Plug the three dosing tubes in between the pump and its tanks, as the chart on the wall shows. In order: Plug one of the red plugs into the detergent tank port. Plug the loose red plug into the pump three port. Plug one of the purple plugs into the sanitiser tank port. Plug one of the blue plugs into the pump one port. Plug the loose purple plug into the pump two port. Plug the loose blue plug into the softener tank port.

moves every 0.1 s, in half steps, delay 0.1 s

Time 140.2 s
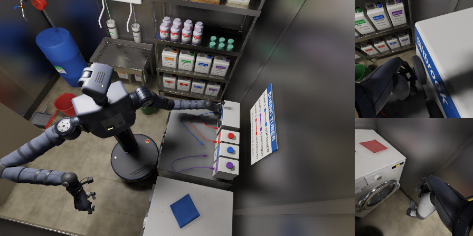C560 R392783270525597504516500401017t517524606i517569607m506544574r490540566l478539559e297725303 L597819445540586469485473405001t513464606i518442609m507455562r490457556l478458551e495789444

L510500495
L506500498
L502500498
L498500496
hold
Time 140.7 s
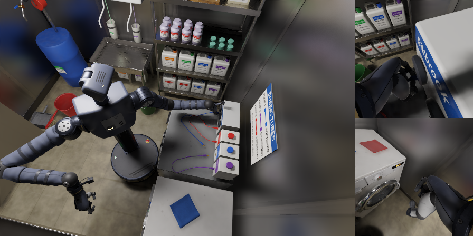C560 R393783270525597504516500401017t517524606i517569607m506544574r490540566l478539559e297725303 L597819445540586469484473405001t514465606i518442609m507455562r490457556l478458551e495789445

hold
Lt505483490i505520487
Lt501494497i501508496
Lt500501500i500499500
L500500498t500502500i500498500
Lt500504500i500497500
